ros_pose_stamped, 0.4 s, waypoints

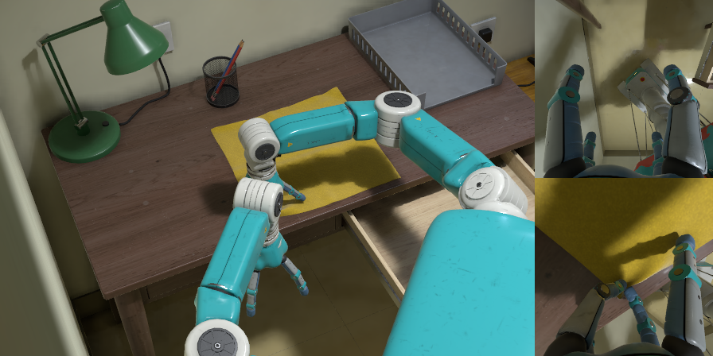R 525 -312 775, -1 0 -100, -72 69 0, 0, tips 0 -4 124, 86 0 117, 0 9 125, -83 0 118. L 415 -55 904, 0 0 -100, 0 -100 0, 126, tips 0 73 123, 73 0 123, 0 -73 123, -73 0 123. Camera -19 838 2197, 29 -63 -72, -93 -37 -6
right_pose: {position: {x: 0.5251, y: -0.3119, z: 0.7748}, orientation: {x: 0.391, y: -0.920, z: 0.000, w: 0.004}}
right_gripper: {position: 0.0000}
right_thumb: {thumb_x: 0.0000, thumb_y: -0.0039, thumb_z: 0.1239}
right_index: {index_x: 0.0858, index_y: 0.0000, index_z: 0.1170}
right_middle: {middle_x: 0.0000, middle_y: 0.0093, middle_z: 0.1247}
right_ring: {ring_x: -0.0834, ring_y: 0.0000, ring_z: 0.1185}
left_pose: {position: {x: 0.4150, y: -0.0553, z: 0.9041}, orientation: {x: -1.000, y: 0.000, z: 0.001, w: 0.000}}
left_gripper: {position: 0.1261}
left_thumb: {thumb_x: 0.0000, thumb_y: 0.0727, thumb_z: 0.1231}
left_index: {index_x: 0.0728, index_y: 0.0000, index_z: 0.1231}
left_middle: {middle_x: 0.0000, middle_y: -0.0728, middle_z: 0.1231}
left_ring: {ring_x: -0.0728, ring_y: 0.0000, ring_z: 0.1231}

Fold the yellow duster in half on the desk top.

right_pose: {position: {x: 0.5455, y: -0.3360, z: 0.8048}, orientation: {x: 0.391, y: -0.920, z: -0.001, w: 0.004}}
right_gripper: {position: 0.0004}
right_thumb: {thumb_x: 0.0000, thumb_y: 0.0081, thumb_z: 0.1169}
right_index: {index_x: 0.0857, index_y: 0.0000, index_z: 0.1173}
right_middle: {middle_x: 0.0000, middle_y: -0.0087, middle_z: 0.1149}
right_ring: {ring_x: -0.0827, ring_y: 0.0000, ring_z: 0.1189}
left_pose: {position: {x: 0.4155, y: -0.0550, z: 0.9045}, orientation: {x: -1.000, y: 0.000, z: 0.001, w: 0.000}}
